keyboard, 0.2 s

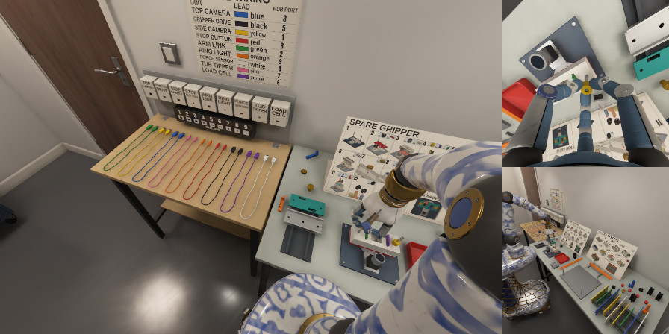R 344 567 271, 0 100 -1, -16 1 99, 12, tips 0 -12 147, 13 7 146, -12 7 146. Base. Camera 1478, 0 75 67, 100 0 0

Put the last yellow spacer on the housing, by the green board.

> f16 x12
